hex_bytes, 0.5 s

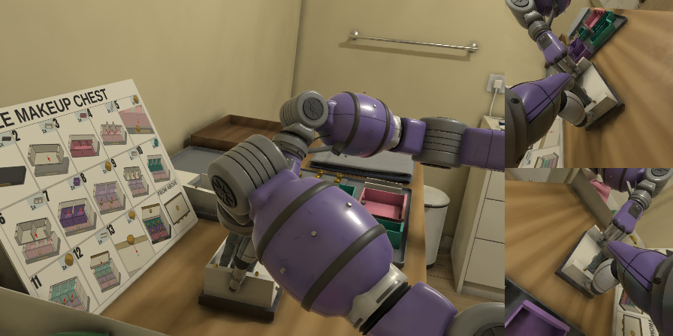R 56 377 786, -21 98 5, -24 0 -97, 6, tips 15 37 124, 20 57 125, 5 58 125, -12 58 122. L 12 375 625, -20 98 5, -26 0 -97, 6, tips 15 -35 124, 22 -56 126, 4 -56 125, -12 -56 121. Base. Camera 426, 3 32 95, 100 -9 0

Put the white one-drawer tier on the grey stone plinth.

81380385A800800800FFF800800800800800800800800800800800800810804851800800800FFF800800800800800800800800800800800800800800800
